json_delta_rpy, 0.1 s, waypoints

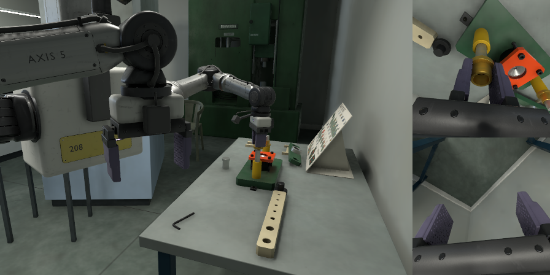R 504 -125 1138, 0 0 -100, 30 95 0, 94. L 277 536 993, 0 0 -100, -78 63 0, 27. Base. Camera 842 -364 1288, -66 71 -26, 73 68 1

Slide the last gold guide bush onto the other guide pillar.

{"right": {"position": {"x": -0.2, "y": 0.0, "z": 0.3}}, "left": {"position": {"x": 0.1, "y": -0.1, "z": -6.9}, "rotation": {"roll": 0.2, "pitch": 0.1, "yaw": 0.1}, "grip": 0.01}, "base": {"forward": 0.1, "left": 0.0, "turn_left": 0.0}}
